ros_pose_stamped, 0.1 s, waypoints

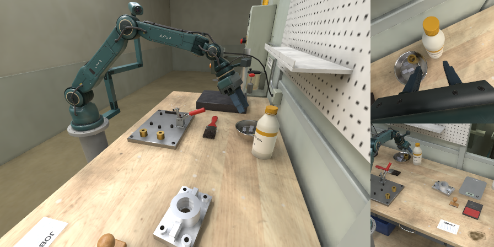R 682 59 170, 55 -16 -82, -23 -97 3, 50. Camera 653 -563 413, -26 85 -47, 96 29 -2
pose: {position: {x: 0.6819, y: 0.0589, z: 0.1697}, orientation: {x: 0.949, y: -0.108, z: 0.293, w: 0.050}}
gripper: {position: 0.0501}

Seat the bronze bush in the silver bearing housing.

pose: {position: {x: 0.7308, y: 0.1049, z: 0.1297}, orientation: {x: 0.938, y: -0.127, z: 0.319, w: 0.056}}
